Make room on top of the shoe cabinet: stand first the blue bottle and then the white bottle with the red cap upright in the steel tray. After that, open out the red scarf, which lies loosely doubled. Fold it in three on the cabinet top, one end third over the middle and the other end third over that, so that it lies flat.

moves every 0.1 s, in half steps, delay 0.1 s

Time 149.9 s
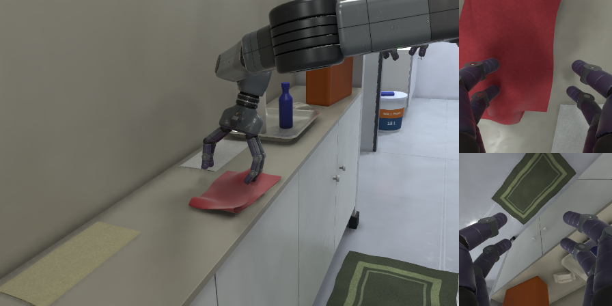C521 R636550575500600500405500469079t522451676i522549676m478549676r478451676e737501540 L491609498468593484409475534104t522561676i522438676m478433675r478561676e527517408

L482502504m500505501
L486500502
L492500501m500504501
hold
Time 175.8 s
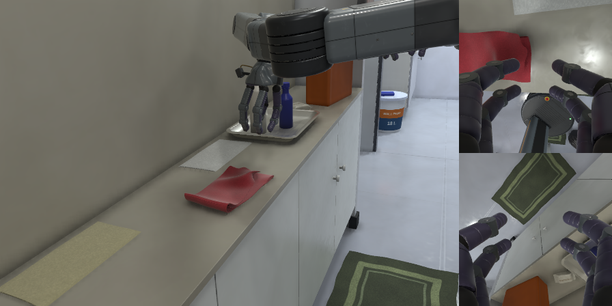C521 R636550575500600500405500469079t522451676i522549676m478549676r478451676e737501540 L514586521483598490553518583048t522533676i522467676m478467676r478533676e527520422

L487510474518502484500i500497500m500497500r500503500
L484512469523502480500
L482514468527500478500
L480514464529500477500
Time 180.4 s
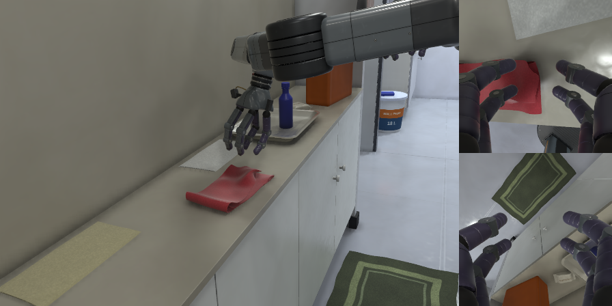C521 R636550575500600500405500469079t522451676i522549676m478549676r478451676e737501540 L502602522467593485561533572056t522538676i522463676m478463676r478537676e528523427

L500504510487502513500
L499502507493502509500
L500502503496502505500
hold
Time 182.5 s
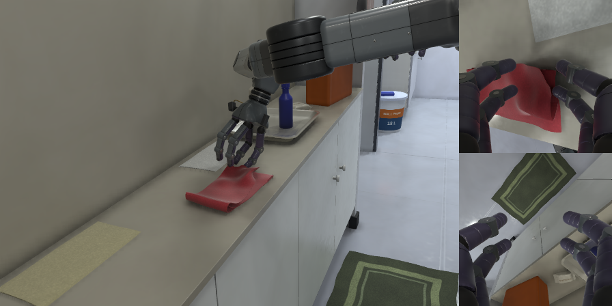C521 R636550575500600500405500469079t522451676i522549676m478549676r478451676e737501540 L495608514457587477557546568056t522538676i522463676m478463676r478537676e528524426

L500484487
L501484486
L504484485
L507484485
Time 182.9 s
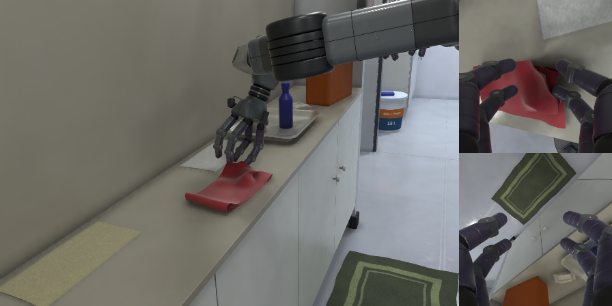C521 R636550575500600500405500469079t522451676i522549676m478549676r478451676e737501540 L495605511457587477557546568056t522538676i522463676m478463676r478537676e527522423

L508486486
L503492492
hold
L500500500
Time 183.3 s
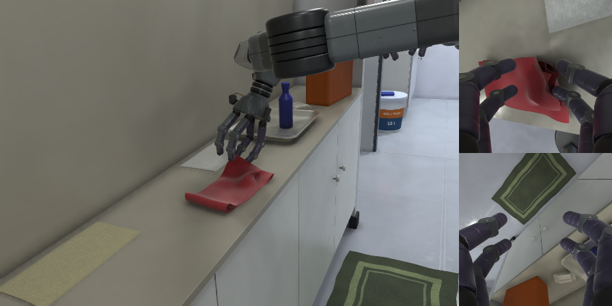C521 R636550575500600500405500469079t522451676i522549676m478549676r478451676e737501540 L496602508457587477557546568056t522538676i522463676m478463676r478537676e527520420

hold
hold
hold
L501500493
L504502485
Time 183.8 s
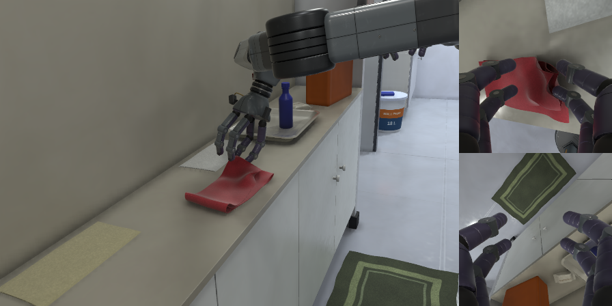C521 R636550575500600500405500469079t522451676i522549676m478549676r478451676e737501540 L496602508457587477557546568056t522538676i522463676m478463676r478537676e527520420

L505502481
L506502482
L513502487
L517502488
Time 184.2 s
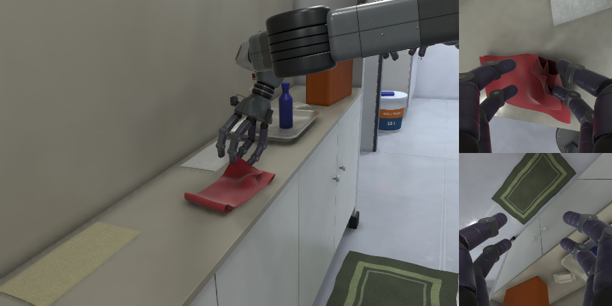C521 R636550575500600500405500469079t522451676i522549676m478549676r478451676e737501540 L497603504457587477557546568056t522538676i522463676m478463676r478537676e527520417

L520500488
L520500488
L519502489
L515502491
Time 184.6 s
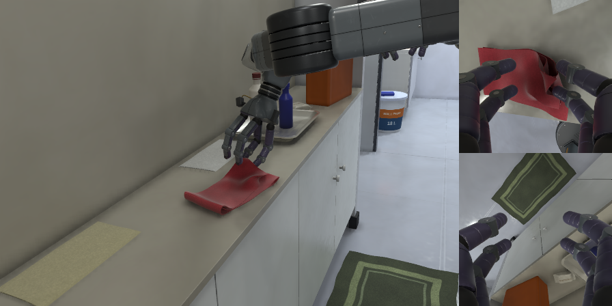C521 R636550575500600500405500469079t522451676i522549676m478549676r478451676e737501540 L501603502457587477557546568056t522538676i522463676m478463676r478537676e527519414

L509500495
hold
L500500500
hold
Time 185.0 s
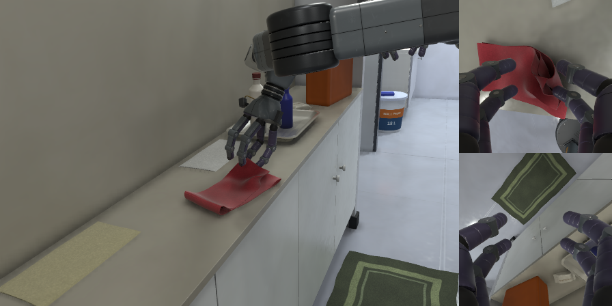C521 R636550575500600500405500469079t522451676i522549676m478549676r478451676e737501540 L503603501457587477557546568056t522538676i522463676m478463676r478537676e527518413

hold
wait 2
L491498508
L483498515
L479498519
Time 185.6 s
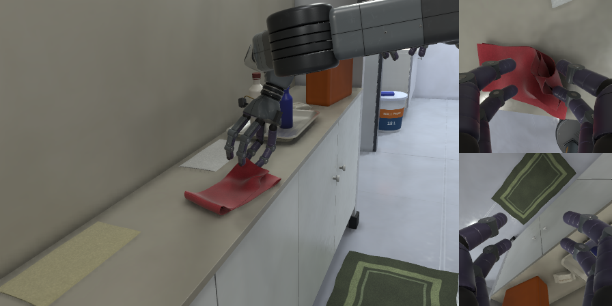C521 R636550575500600500405500469079t522451676i522549676m478549676r478451676e737501540 L502603502457587477557546568056t522538676i522463676m478463676r478537676e527519414

L478498521
L477498523
L479500524
L484502526
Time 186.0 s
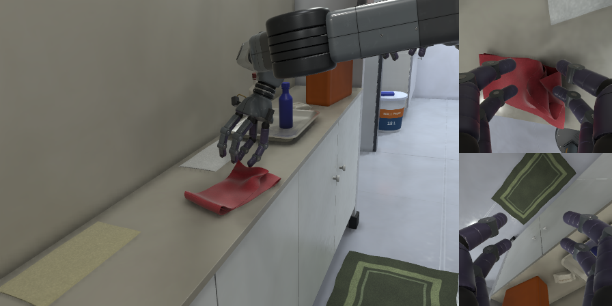C521 R636550575500600500405500469079t522451676i522549676m478549676r478451676e737501540 L497603506457587477557546568056t522538676i522463676m478463676r478537676e527520418

L490504528
L496506530
L499506530
L502506532
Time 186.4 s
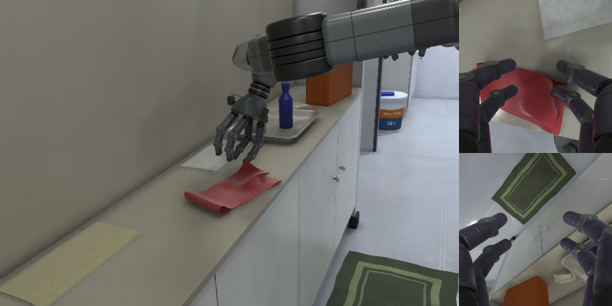C521 R636550575500600500405500469079t522451676i522549676m478549676r478451676e737501540 L495604512457587477557546568056t522538676i522463676m478463676r478537676e528522424

L505504532
L511500537
L515498542
L520490539502498497500
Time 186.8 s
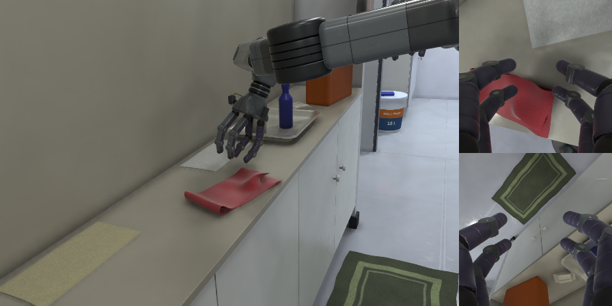C521 R636550575500600500405500469079t522451676i522549676m478549676r478451676e737501540 L495605519457587477557546568056t522538676i522463676m478463676r478537676e529525431

L522482530505496494500
L524468519510492487500
L525458510515488481500
L523454506516486480500
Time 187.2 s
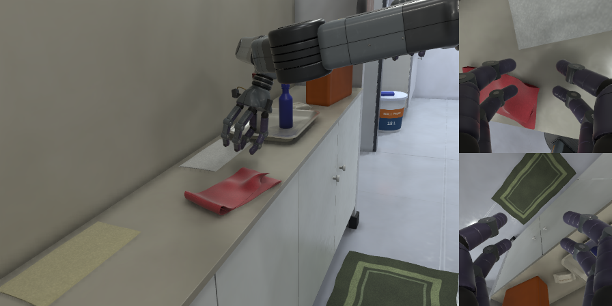C521 R636550575500600500405500469079t522451676i522549676m478549676r478451676e737501540 L501601527462590479557541571056t522538676i522463676m478463676r478537676e530525436

L521462506514488483500
L518472506510492487500
L512482504506496489500
L504492501502498494500
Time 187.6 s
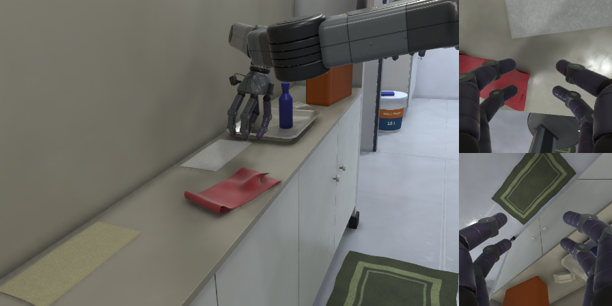C521 R636550575500600500405500469079t522451676i522549676m478549676r478451676e737501540 L506593529475596486555526580056t522538676i522463676m478463676r478537676e529523432

L501498498
hold
hold
L507502488501502498500t500496500i500504500m500504500r500496500
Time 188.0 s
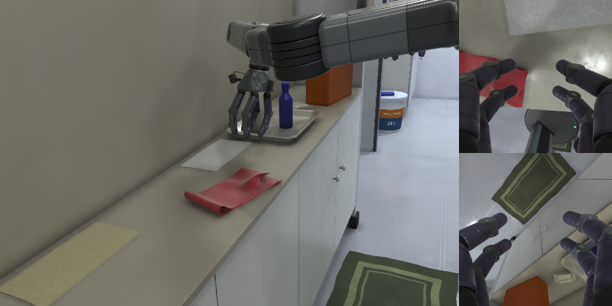C521 R636550575500600500405500469079t522451676i522549676m478549676r478451676e737501540 L507592529478597487555523580056t522538676i522463676m478463676r478537676e529523432

L516506474504508495500t500488500i500512500m500512500r500488500
L526508454507512495500t500488500i500512500m500512500r500488500
L534510438508516493500t500498499i500504499m500504499r500496499
L542514424510522490500t500494498i500510497m500510497r500490497
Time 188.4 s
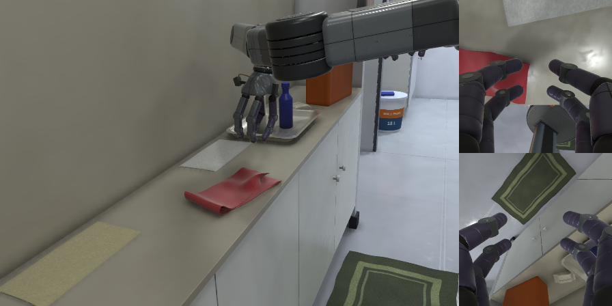C521 R636550575500600500405500469079t522451676i522549676m478549676r478451676e737501540 L511593522480598491561519577035t522527676i522473676m478473676r478527676e527521424

L550518415512526489500t500498499i500503499m500503499r500497499
L551518410511526486500t500493499i500509498m500509498r500491498
L550518412511524486500t500490497i500513496m500513496r500487496
L543520427510522487500t500501502i500497502m500497502r500503502
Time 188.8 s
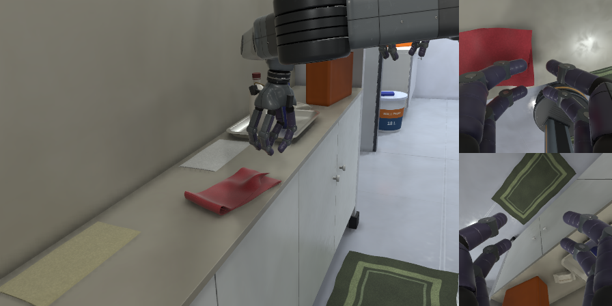C521 R636550575500600500405500469079t522451676i522549676m478549676r478451676e737501540 L520597506486599502574510567026t522524674i522479674m478478674r478522674e528512401

L532526444509518489500e520466439
L519532467503510492500
L511538483501504496500
L503546492
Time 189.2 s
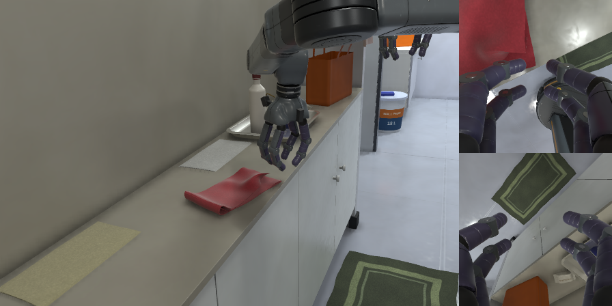C521 R636550575500600500405500469079t522451676i522549676m478549676r478451676e737501540 L528603493493599509582501557029t522524676i522476676m478476676r478524676e532504387

L498544499
L498534503
L498524503
L498512506
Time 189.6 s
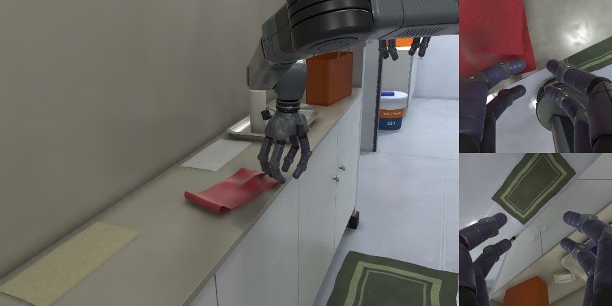C521 R636550575500600500405500469079t522451676i522549676m478549676r478451676e737501540 L528612493494599509582500557029t522524676i522476676m478476676r478524676e531506389

L495502509
L494494508
L495492506
L495492506
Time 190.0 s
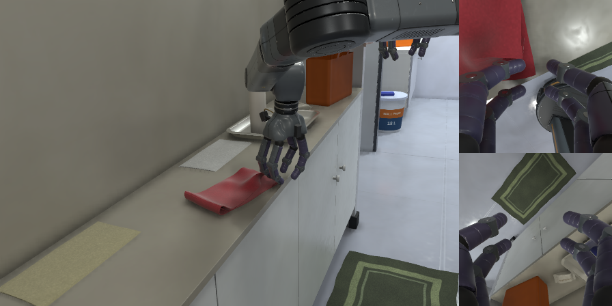C521 R636550575500600500405500469079t522451676i522549676m478549676r478451676e737501540 L527613495494599509582500557029t522524676i522476676m478476676r478524676e530507391

L497492508
L497490508
L495490506
L496492505
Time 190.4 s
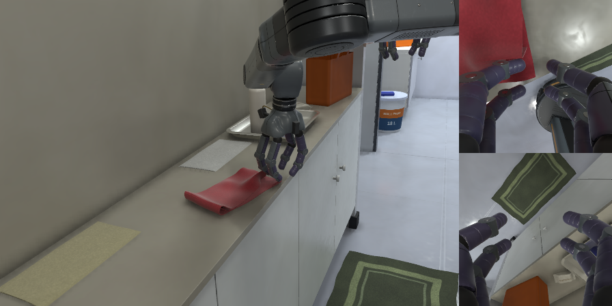C521 R636550575500600500405500469079t522451676i522549676m478549676r478451676e737501540 L526611496494599509582500557029t522524676i522476676m478476676r478524676e530507391

L496492505
hold
hold
hold
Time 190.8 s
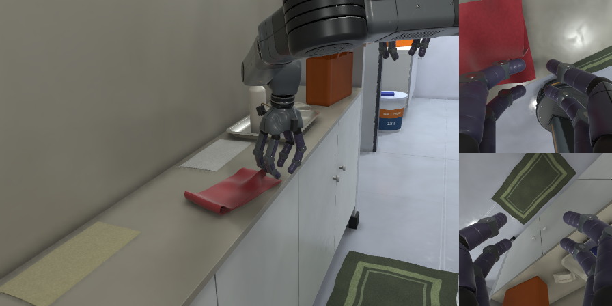C521 R636550575500600500405500469079t522451676i522549676m478549676r478451676e737501540 L525609497494599509582500557029t522524676i522476676m478476676r478524676e530507392

L499496504
L497494508
L494494508
L494494508
L494494508
